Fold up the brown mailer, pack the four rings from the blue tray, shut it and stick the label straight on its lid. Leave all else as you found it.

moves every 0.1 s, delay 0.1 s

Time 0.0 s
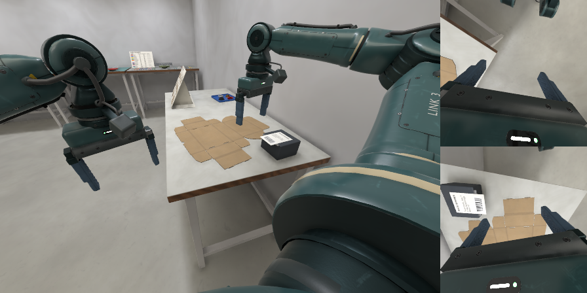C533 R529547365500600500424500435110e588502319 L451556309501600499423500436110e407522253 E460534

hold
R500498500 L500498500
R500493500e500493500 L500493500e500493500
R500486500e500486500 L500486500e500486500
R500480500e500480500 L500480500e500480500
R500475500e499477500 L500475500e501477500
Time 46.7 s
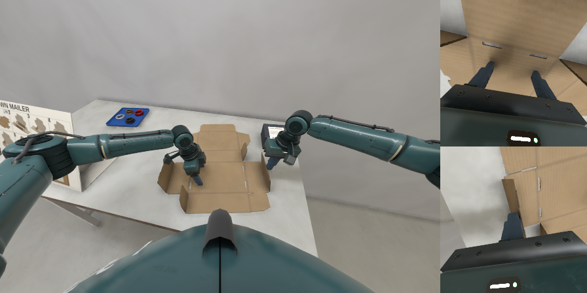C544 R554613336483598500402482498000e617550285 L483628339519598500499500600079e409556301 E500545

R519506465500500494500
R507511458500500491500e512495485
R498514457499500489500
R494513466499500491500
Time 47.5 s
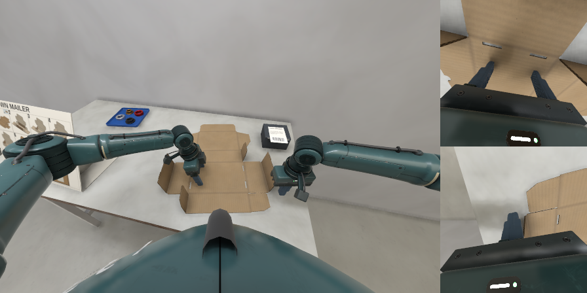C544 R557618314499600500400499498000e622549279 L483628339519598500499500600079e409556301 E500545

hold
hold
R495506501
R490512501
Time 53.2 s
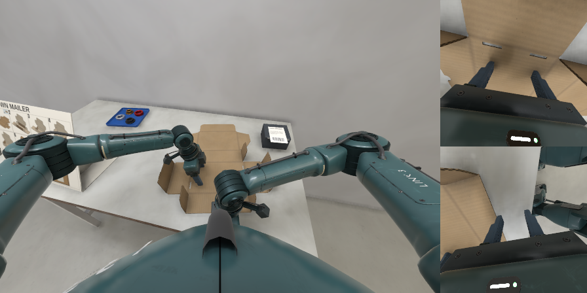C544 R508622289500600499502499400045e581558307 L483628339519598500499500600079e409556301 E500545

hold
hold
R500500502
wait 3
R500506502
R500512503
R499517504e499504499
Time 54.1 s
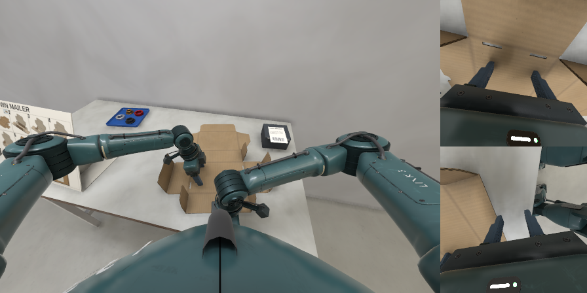C544 R508624290500600499502499400045e581559306 L483628339519598500499500600079e409556301 E500545

R499517505
R500513505
R500507506
R500501507
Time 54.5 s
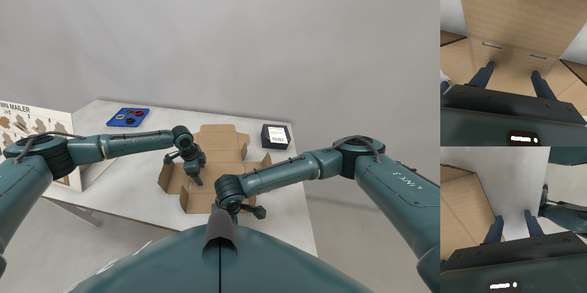C544 R508629291500600499502499400044e580560306 L483628339519598500499500600079e409556302 E500545

R500498509
R500494508
R500489507501500500500
R500485509502500500500
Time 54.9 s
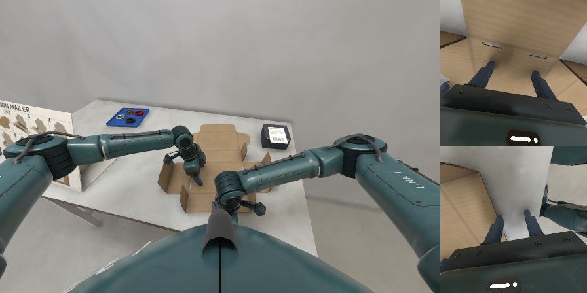C544 R508627293500600498502498400044e581559306 L483628339519598500498500600079e409556302 E500545

R499483510503500500500
R499482513505500501500
R498481516505500501500
R499481520506500501500
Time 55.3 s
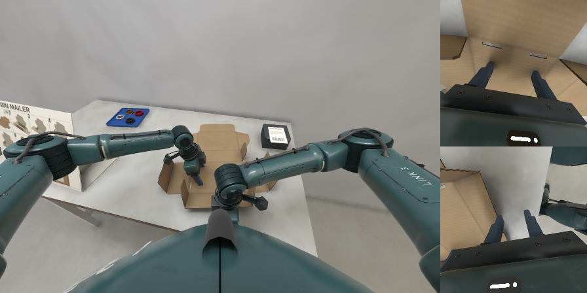C544 R508621295500600501503501400044e581556307 L483628340519598500498500600079e409556302 E500545

R499483522506500500500
R499486520505500500500
R499488516504500501504
R499488510504500501500
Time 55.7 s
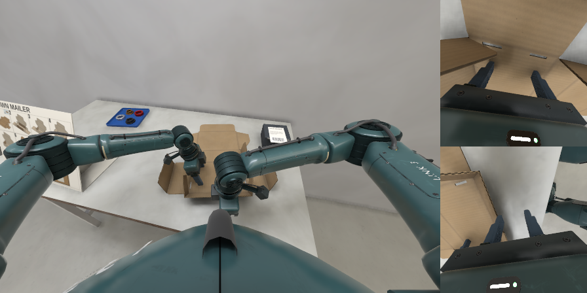C544 R508614301500600507502507400044e581551308 L483628340519598500498500600079e410556302 E500545

R499487506503500500510
R499495504503500500500
R499507507503500500506
R500522509503500500500
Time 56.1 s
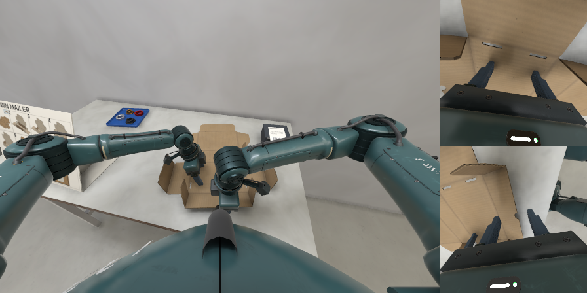C544 R507610303500599512502512401061e582549309 L483628339519598500498500600079e410556301 E500545

R499531510504500500500
R500529512504500500500
R500519515504500501500
R500504517504500504500
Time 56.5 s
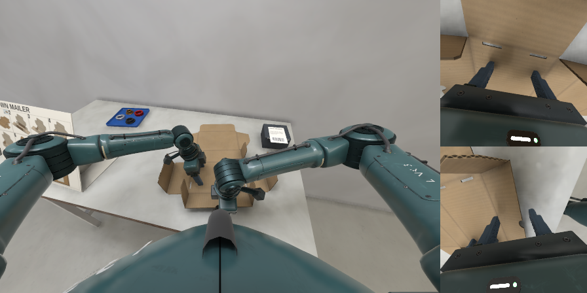C544 R507621307500598518502518402062e581554308 L483628339519598500498500600079e409556301 E500545

R500492517505499507491e514491498
R500484517506497511500e523489495
R500483520506497514486
R500488521500497516500
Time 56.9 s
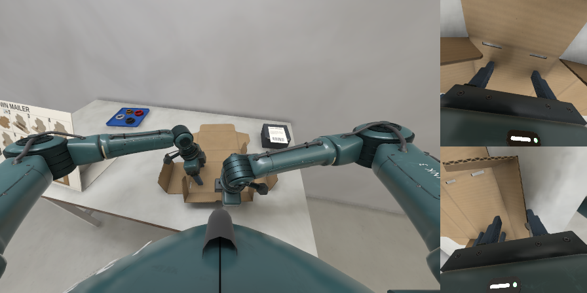C544 R507617313487596524503525403050e586551307 L483628340519598500498500600079e410556302 E500545

R500492522494497516491
R500497520490498512500
R500502516489498508488
R500505508490499505500
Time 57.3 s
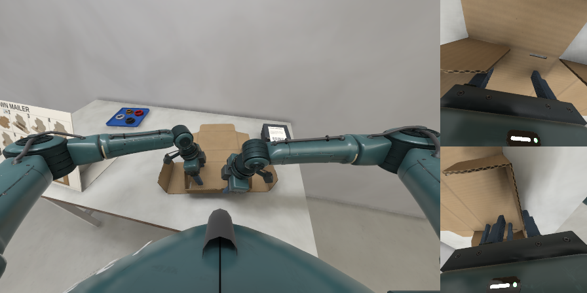C544 R507614320468594515502516401033e597550302 L483628339519598500498500600079e409556302 E500545

R501506502491500502485
R500505499492501500500
R500504499494500500490
R500503499495500500500
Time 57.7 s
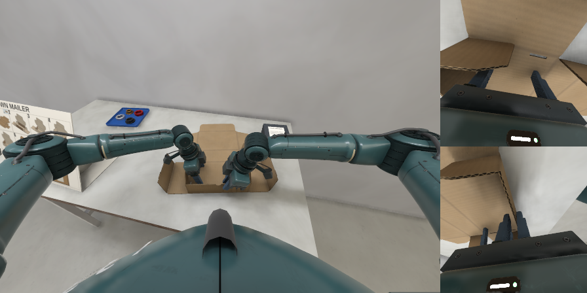C544 R507615319466594503502504400010e598551301 L483628339519598500498500600079e409556301 E500545

R500503501497500500494
hold
R500504501 L499515499
R500506500 L499509499
R500509500498501500500 L500501500e499497500
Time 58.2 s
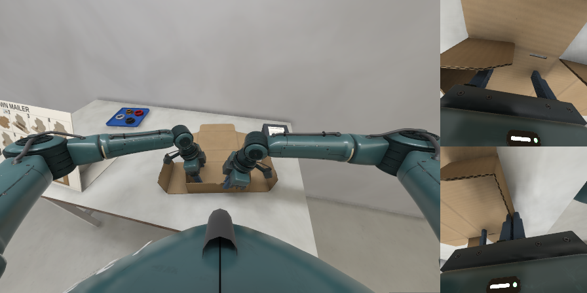C544 R507616319465594501503502400003e598552301 L483628339519598500498500600079e409556301 E500545

R500511500 L500484501e497489501
R500513500 L500465505e496481503
R500514499 L499454514500500500500e499478505
L496456524499500501505e506478508
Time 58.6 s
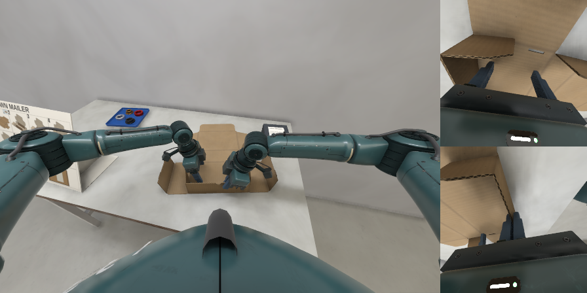C544 R507616319465594500503501400003e598552301 L483618340519598501498500600079e408549303 E500545

L489465533497500504500
L482475539495501508514
L477487541494501511500
L475494540494501512517
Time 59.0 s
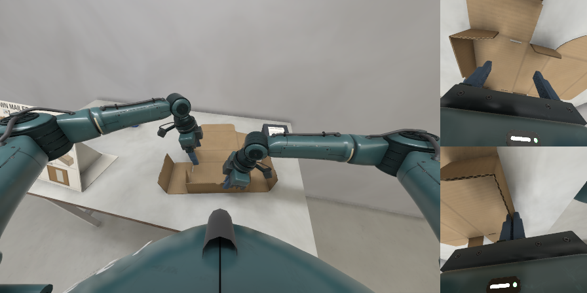C544 R507616319465594501503501400003e598552301 L478606352513599497499503600093e413544306 E500545

L479499529495500510500
L486500519497500507500
L492501509
hold
